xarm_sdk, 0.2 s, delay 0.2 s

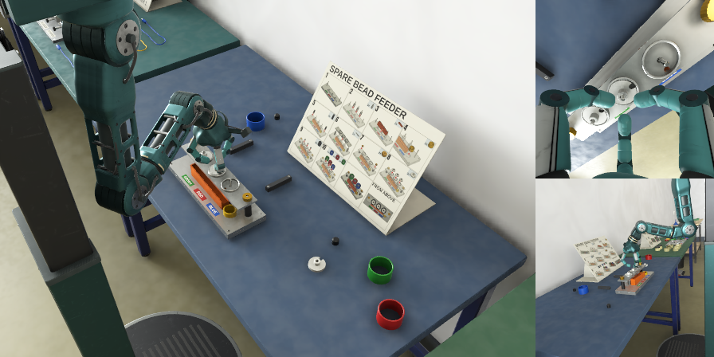R 327 121 104, 0 0 -100, -96 -28 0, 28, tips 0 -23 136, 19 11 137, -19 11 136. Base. Camera -162 -868 1078, 40 61 -69, 82 -57 -1
arm.set_servo_cartesian([327.0, 120.9, 104.0, -180.0, 0.0, -73.7])
arm.set_gripper_position(162)
arm.move_thumb(0.0, -22.5, 135.9)
arm.move_index(19.1, 11.1, 136.6)
arm.move_middle(-19.4, 11.2, 136.4)
base.move(0.0, 0.0, 0.0)

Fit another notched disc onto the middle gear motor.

arm.set_servo_cartesian([327.0, 121.0, 136.7, -180.1, 0.0, -73.7])
arm.set_gripper_position(161)
arm.move_thumb(0.0, -22.9, 135.7)
arm.move_index(19.3, 11.1, 136.6)
arm.move_middle(-18.8, 10.8, 136.3)
